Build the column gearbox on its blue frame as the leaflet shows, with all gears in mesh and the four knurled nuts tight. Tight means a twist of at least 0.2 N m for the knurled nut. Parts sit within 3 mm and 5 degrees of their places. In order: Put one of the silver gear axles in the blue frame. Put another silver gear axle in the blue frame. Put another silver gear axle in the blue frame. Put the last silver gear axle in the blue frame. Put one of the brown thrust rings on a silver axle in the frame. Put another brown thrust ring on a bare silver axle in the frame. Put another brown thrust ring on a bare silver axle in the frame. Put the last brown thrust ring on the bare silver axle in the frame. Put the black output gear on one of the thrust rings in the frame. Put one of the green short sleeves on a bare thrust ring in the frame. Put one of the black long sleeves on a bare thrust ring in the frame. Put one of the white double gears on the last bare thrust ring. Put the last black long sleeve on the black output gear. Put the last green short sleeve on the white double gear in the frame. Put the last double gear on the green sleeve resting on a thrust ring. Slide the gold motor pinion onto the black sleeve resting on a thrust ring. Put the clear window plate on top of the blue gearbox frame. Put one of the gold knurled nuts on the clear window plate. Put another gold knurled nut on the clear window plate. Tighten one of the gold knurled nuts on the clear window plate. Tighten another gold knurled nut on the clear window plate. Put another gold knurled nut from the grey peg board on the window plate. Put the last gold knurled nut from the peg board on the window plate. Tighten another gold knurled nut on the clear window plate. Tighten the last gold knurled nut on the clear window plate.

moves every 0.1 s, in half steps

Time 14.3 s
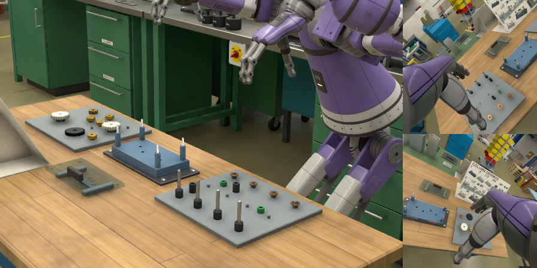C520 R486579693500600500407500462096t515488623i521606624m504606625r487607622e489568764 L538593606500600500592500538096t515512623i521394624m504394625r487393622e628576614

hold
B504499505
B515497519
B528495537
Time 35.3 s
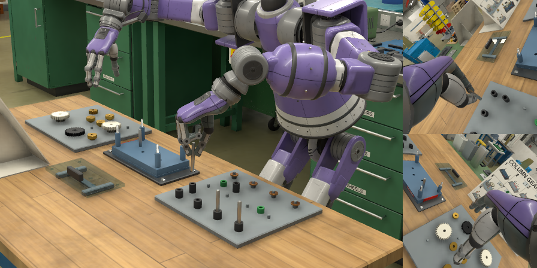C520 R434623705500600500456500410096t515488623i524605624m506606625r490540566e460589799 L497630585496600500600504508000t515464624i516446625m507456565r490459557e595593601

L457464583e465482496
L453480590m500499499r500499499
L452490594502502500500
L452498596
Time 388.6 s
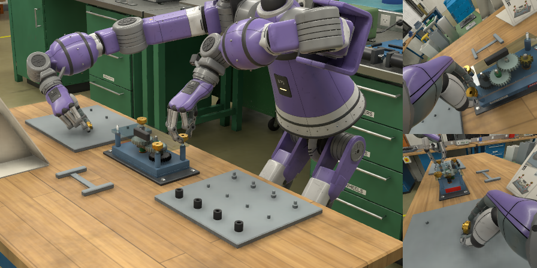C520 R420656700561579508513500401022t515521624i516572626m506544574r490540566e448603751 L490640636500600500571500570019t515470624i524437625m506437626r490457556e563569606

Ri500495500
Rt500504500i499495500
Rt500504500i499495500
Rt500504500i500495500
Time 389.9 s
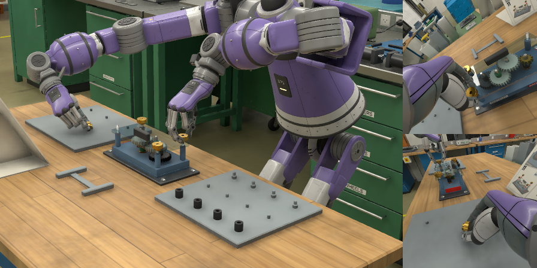C520 R420656700561579508513500401010t515529625i515564625m506544570r490540562e448603751 L490640636500600500571500570019t515470624i524437625m506437626r490457556e563569606

Rm500500497r500500497
R500498500
R500496500i501488497m500500497r500501497
R500492500
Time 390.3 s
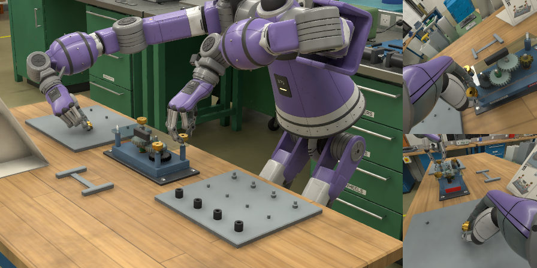C520 R420656700561579508513500401010t515529625i515564626m506544567r490541559e448603752 L490640636500600500571500570019t515470624i524437625m506437626r490457556e563569606

R500490500m500500497r500501498
R502488500500500504500
R502488500501500508500m500501498r500501499
R502486500500502514500
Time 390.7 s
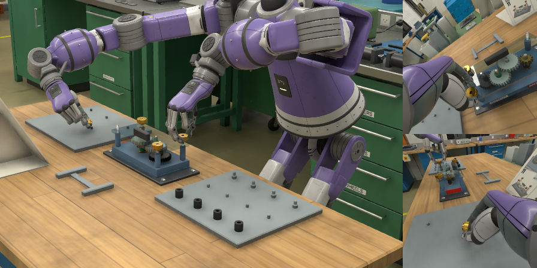C520 R421654700559581508513501401010t515529625i515564626m506544564r490542557e448601755 L490640636500600500571500570019t515470624i524437625m506437626r490457556e563569606

R502486498498502520500 Lt499492498m500504498
R504486496497502526500
R505488493497502530500
R507488491496502535500
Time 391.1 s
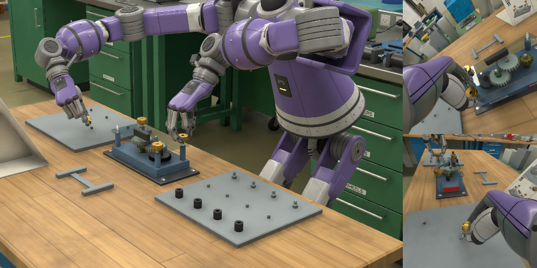C520 R421651699542590507512502401011t515529625i515564626m506545563r490542556e448596767 L490640636500600500571500570019t515470624i524437625m506437625r490457556e563569606

R509492489496502537500
R507494489496504539500
R507496489498504538500
R507496489498502536500
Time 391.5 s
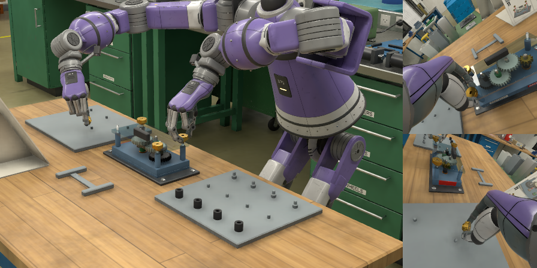C520 R421651697519598504509503400011t515529625i515564626m506545563r490542556e450592778 L490640636500600500571500570019t515470624i524437625m506437625r490457556e563569606

R509498487498502536500e509482531
R509500489496502539500e509480529
R509500489496502537500e509488523
R507500489498502536500
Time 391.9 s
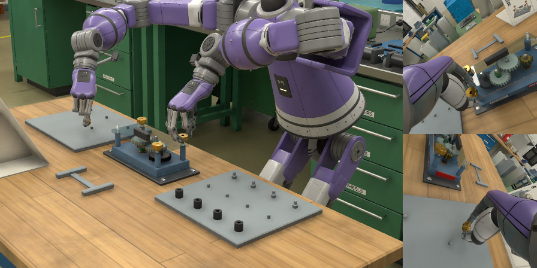C520 R422650694488599502506503400011t515529625i515564626m506545563r490542556e452589783 L490640636500600500571500570019t515470624i524437625m506437625r490457556e563569606

R507502489498504536500 Lt500491497m500505498
R509502487498502538500 Lt500492498m500504498
R507502487498502538500
R507506489496502539500
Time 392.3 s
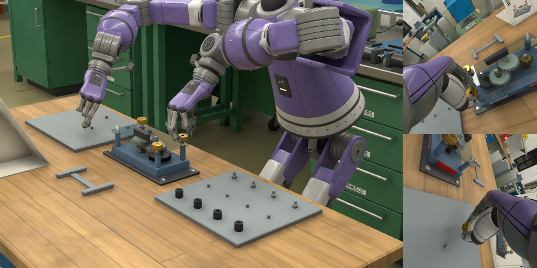C520 R422651691461592502503503400011t515529625i515564626m506545563r490542556e453589785 L490640636500600500571500570019t515470624i524437625m506437625r490457556e563569606

R507508489496502539500
R507508489498502538500
R505510489498502536500
R503512494498502536500
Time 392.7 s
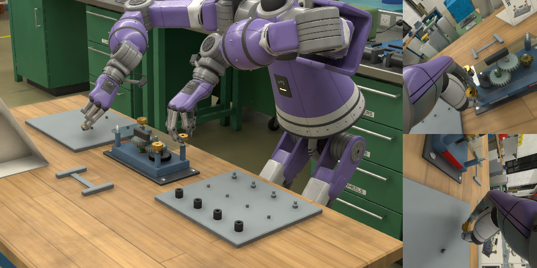C520 R423652689438578501501502400011t515529625i515564626m506545563r490542556e453593785 L490640636500600500571500570019t515470624i524437625m506437625r490457556e563569606

R504514496498502534500
R504510498497502526500
R502510500498502520500
R502508500500502514500
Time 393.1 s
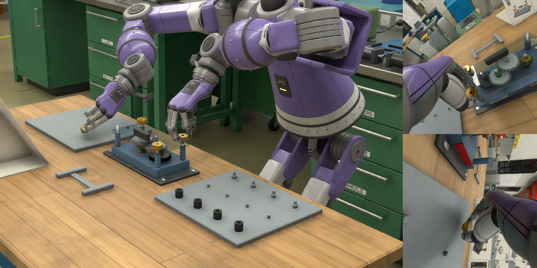C520 R423654689423564501499500400011t515529625i515564626m506545563r490542556e453599783 L490640636500600500571500570019t515470624i524437625m506437625r490457556e563569606

R502504500499500508500
hold
R500500500
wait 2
R500502500
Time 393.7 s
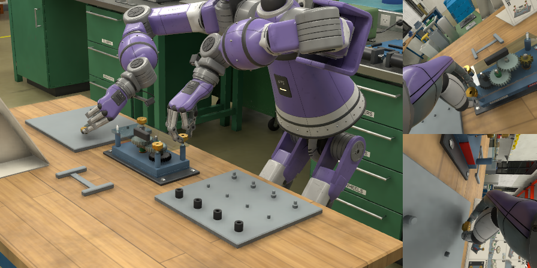C520 R423655689421562500499500400011t515529625i515564626m506545563r490542556e453600783 L490640636500600500571500570019t515470624i524437625m506437625r490457556e563569606

R500504500
R500506500
R500506500
R500506500
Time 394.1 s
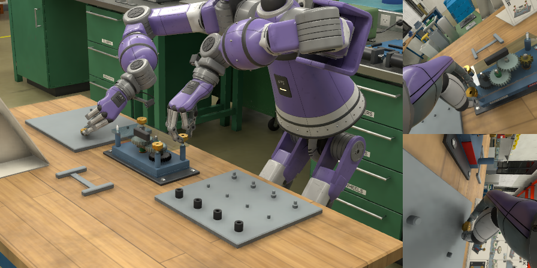C520 R423656689421562501499500400011t515529625i515564626m506545563r490542556e453600783 L490640636500600500571500570019t515470624i524437625m506437625r490457556e563569606

R500506500
hold
R500502500
R500502500
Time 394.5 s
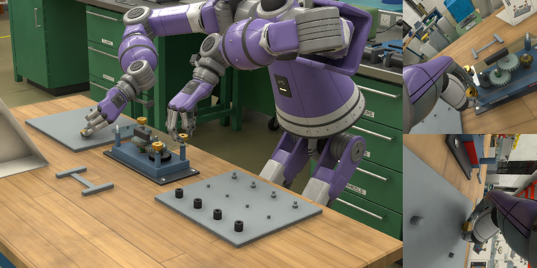C520 R423657689421562500499500400011t515529625i515564626m506545563r490542556e453601783 L490640636500600500571500570019t515470624i524437625m506437625r490457556e563569606

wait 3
R500502500t501509498i501491498m500500499r500501499
Rt500503499i500497499m500500499r500501500
Rt500499500i500501500m500500501r500499500
Rt500499500i500501500m500500501r500499501
Rt500498500i500502500
Rt500498500i500502500
Rt500494500i500506500m500500501r500500501
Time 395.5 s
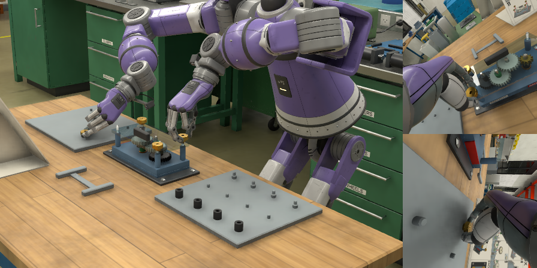C520 R423657689421562501499500400014t515527625i515566626m506545564r490542557e453601783 L490640636500600500571500570019t515470624i524437625m506437625r490457556e563569606

Rt500493500i500508500m500498504r500499505
Rm500499504r500499505
Rm500499507r500499506
Rm500500506r500499505
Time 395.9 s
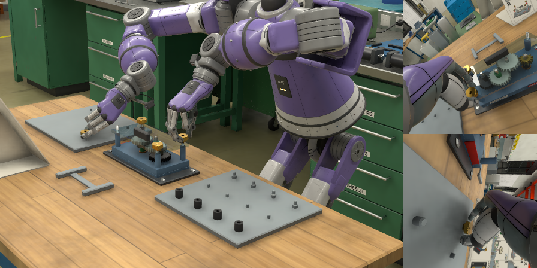C520 R423657689421562501499500400024t515520625i515574626m506544568r490541562e453601783 L490640636500600500571500570019t515470624i524437625m506437625r490457556e563569606

Rm500500506
hold
Rr500500501
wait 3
R502498500
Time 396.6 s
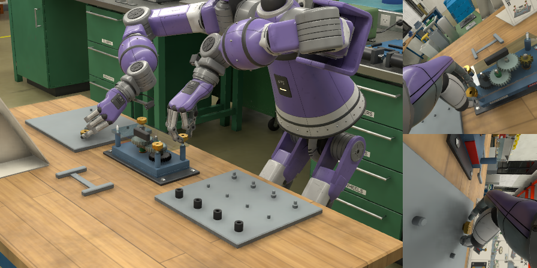C520 R423657689421562500499500400025t515519625i515575626m506544574r490540566e453601783 L490640636500600500571500570019t515470624i524437625m506437625r490457556e563569606

R500494500
R500488500502500496500
R500484500501502490500
R498480500500502480500
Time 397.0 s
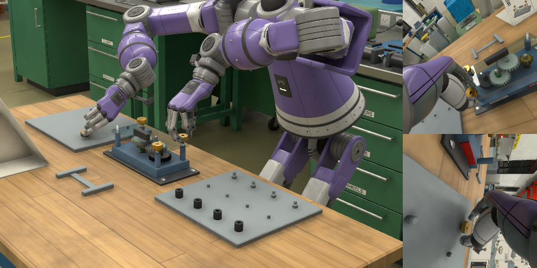C520 R423655689423564501499500400025t515519625i515575626m506544574r490540566e453600783 L490640636500600500571500570019t515470624i524437625m506437625r490457556e563569606

R496480500499502470500
R494480501498504464500e499468506
R492480501498504462500e499468506
R492482499498504462500e498474504
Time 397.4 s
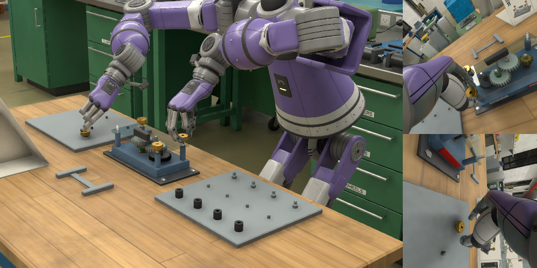C520 R422651689441581502496500400025t515519625i515575626m506544574r490540566e453593784 L490640636500600500571500570019t515470624i524437625m506437625r490457556e563569606

R494486501498504462500e498476500
R494490501498504462500 Lm501503499
R494494501498504460500
R494498499498502460500
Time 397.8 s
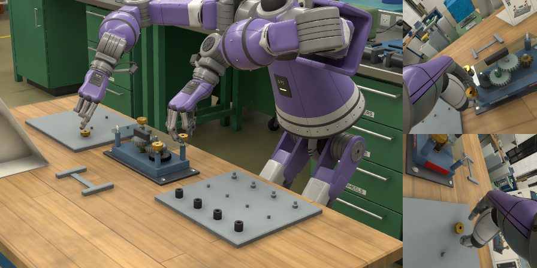C520 R422650689466594502493499400025t515519625i515575626m506544574r490540566e452589784 L490640636500600500571500570019t515470624i524437625m506437625r490457556e563569606

R494498499496502462500
R496498500496504464500
R496500500498504466500
R498500500499502474500
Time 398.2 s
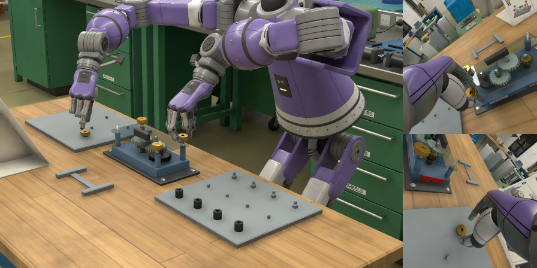C520 R421650689492600500491499400025t515519625i515575626m506544574r490540566e451589781 L490640636500600500571500570019t515470624i524437625m507436625r490457556e563569606

R500498500498502484500
R500500500499502492500
hold
hold
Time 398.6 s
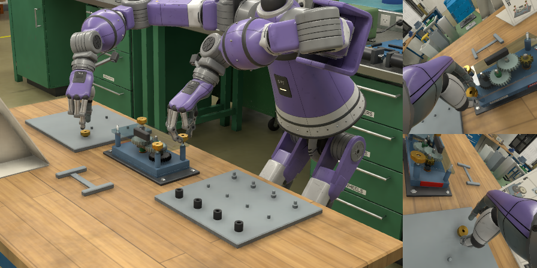C520 R422650689500600499490499401025t515519625i515575626m506544574r490540566e451590780 L490640636500600500571500570019t515470624i524437625m507437625r490457556e563569606

hold
Rt500499500i500501500m500500501
Rt500493501i501509501m499501512
Rt500482501i502519501m498513534
Rt500473499i505524499m498542547 Lt501492498
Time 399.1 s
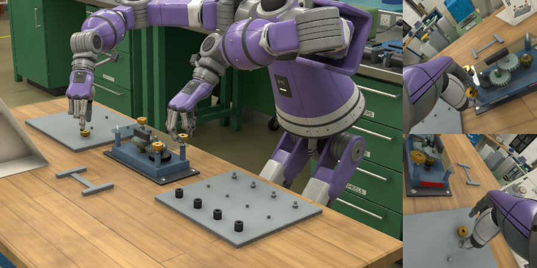C520 R422650689500600499490499401045t514508626i516588627m505548597r490540566e451590780 L490640636500600500571500570019t515470624i524437625m507436625r490457556e563569606

Rt501475498i506521498m500555539
Ri507513497m502549518
Rm502528502
Rm501512499
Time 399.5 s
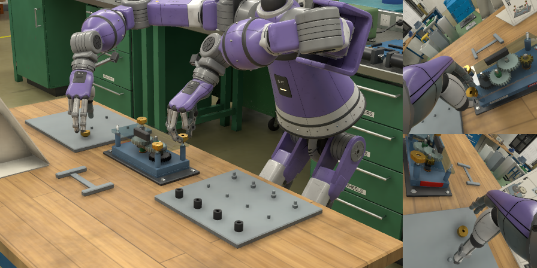C520 R422650689500600499490499401096t516488623i524605624m506603625r490540566e451590780 L490640636500600500571500570019t515470624i524437625m507436625r490457556e563569606

hold
hold
hold
R500502500t500509501i500492501m500496500
R500504500t500515502i500486502m500490500
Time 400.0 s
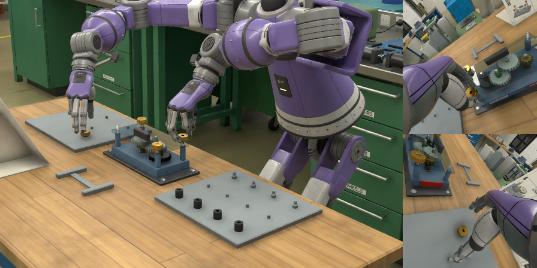C520 R422650689500600499490499401096t516489623i524604624m506606625r490540566e451590780 L490640636500600500571500570019t515470624i524437625m507437625r490457556e563569606

R498506500t499517501i500485501m500488500
R498506500t499514500i500487500m500488500
R500508500t500512500i500489500m500488500
R500508500t500513500i500488500m500488500
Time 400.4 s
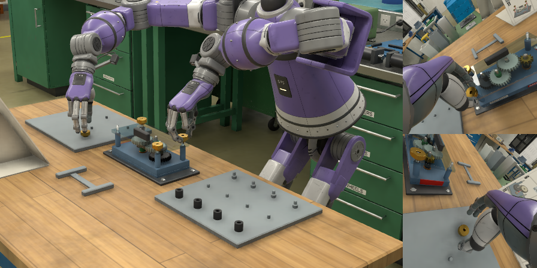C520 R421651689500600499490499401061t515510624i524584625m506589625r490540566e451591780 L490640636500600500571500570019t515470624i524437625m507436625r490457556e563569606

R500506502t500507500i500488500m500488500
R500506500t500505500i500495500m500488500
R500506500t500503500i500496500m500495500
R500508500m500495500
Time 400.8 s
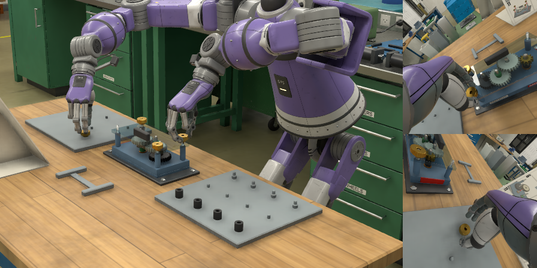C520 R421653689500600499490499401045t515517624i524576626m506577625r490540566e451591780 L490640636500600500571500570019t515470624i524437625m507437625r490457556e563569606

R500508500t500499500i500499500m500499500
R500508500t500503500i500497500m500496500
R500506500t500501500i500499500m500499500
R500506500t500504500i500498500m500498500
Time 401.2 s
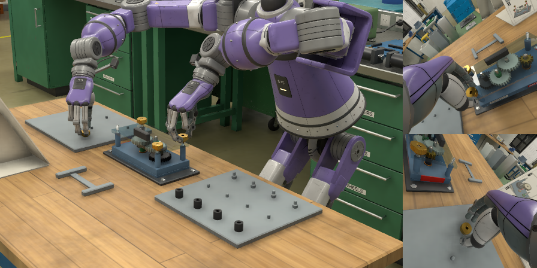C520 R421654689500600499490499401040t515519624i524573625m506574625r490540566e451592780 L490640636500600500571500570019t515470624i524437625m507436625r490457556e563569606

R500506500t500501500i500501500m501500500
R500508500
R500508500
R500506500t500503500i500496500m500497500
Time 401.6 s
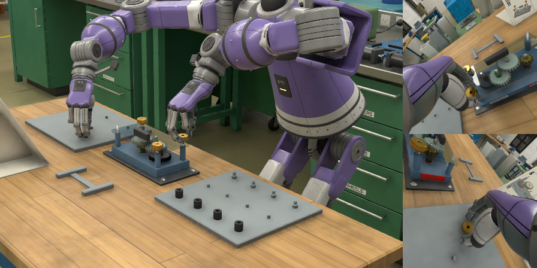C520 R421656689500600499490499401039t515520624i524574626m507574625r490540566e451592779 L490640636500600500571500570019t515470624i524437625m507437625r490457556e563569606

R500504500t500505500i500494500m499495500
R500504500m499495500
Rt500505500i500494500m500495500
R500502500t500504500i500494500m500495500
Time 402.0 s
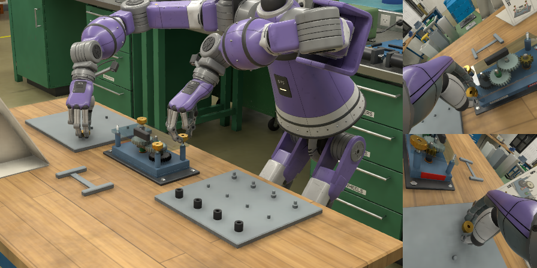C520 R421657689500600499490499401027t515526624i524567626m506568625r490540566e451593779 L490640636500600500571500570019t515470624i524437625m507436625r490457556e563569606

Rt500504500i500494500m500495500
Rt500505500i500494500m500495500
Rt500505500i500498500m500495500
Rt500500499m500495500
Rt500505499i499496499m500498499
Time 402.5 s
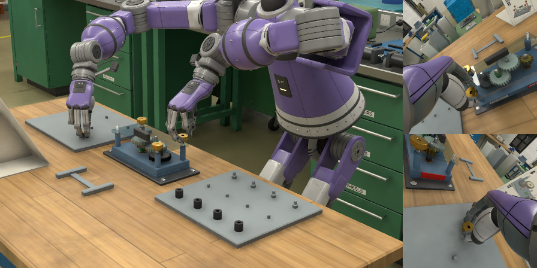C520 R421657689500600499490499401020t515528625i524563626m506563626r490540566e451593779 L490640636500600500571500570019t515470624i524437625m507437625r490457556e563569606

Rt501511497i499493498m500496498r500500497
R502500500t501513497
Ri499493498m500496498r500500497
Rm500495498r500500497
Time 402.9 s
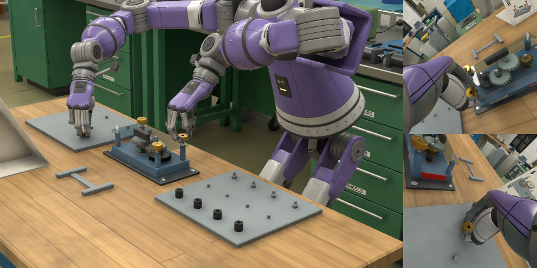C520 R421657689500600499490499401019t515529624i524562626m506562625r490540563e451593779 L490640636500600500571500570019t515470624i524437625m507436625r490457556e563569606

Rr500500497
hold
Rr500500497
hold
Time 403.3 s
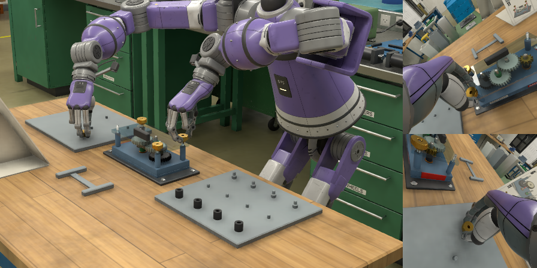C520 R421657689500600499490499401019t515528624i524561626m507562625r490540559e451593779 L490640636500600500571500570019t515470624i524437625m507437625r490457556e563569606

R500498500
R500492500r500501498
R500480500500498500500
R502460500500496500500
